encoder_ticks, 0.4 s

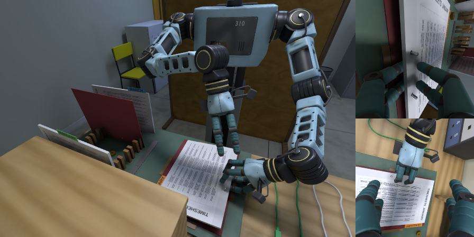R joints 68 11 -66 85 -124 81 -125, 549 66 196, 32 32 -89, 92 11 37, 112, tips 19 -66 132, 19 66 131, -19 66 131, -19 -66 131. L joints 44 17 -35 51 -96 80 -89, 556 83 42, -7 -75 -65, -6 -65 76, 13, tips 18 11 130, 19 -19 132, -19 -18 132, -19 10 129. Torso joints 747. Base. Camera 918 70 519, -76 -31 -57, -34 94 -5
2818,2174,1298,3012,635,2964,626,112,19,-66,132,19,66,131,-19,66,131,-19,-66,131,2545,2246,1654,2626,960,2959,1039,13,18,11,130,19,-19,132,-19,-18,132,-19,10,129,747,0,0,2048

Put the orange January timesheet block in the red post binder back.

2818,2174,1298,3013,634,2964,627,112,19,-66,132,19,66,131,-19,66,131,-19,-66,131,2550,2274,1653,2655,914,2980,1064,18,18,16,131,19,-18,131,-19,-19,130,-19,16,131,746,0,0,2048
